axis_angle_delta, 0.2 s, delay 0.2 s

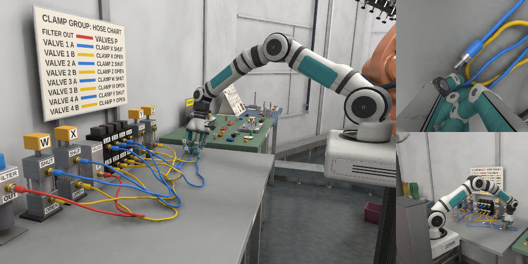R 706 -97 18, 3 28 -96, 98 19 9, 16, tips 0 -9 149, -20 6 93, 17 23 147, -6 9 148, 12 4 124. Base. Camera 160 1069 393, 40 -89 -22, -91 -41 1

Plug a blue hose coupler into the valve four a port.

position: 0.0 -0.2 0.1; rotation: -0.98 -0.21 0.06 0.2; gripper: 0.1; thumb: 0.0 0.4 -0.2; index: 0.0 0.0 0.0; middle: 0.0 0.0 0.0; ring: 0.3 -0.5 -0.2; little: 0.1 0.1 -0.2
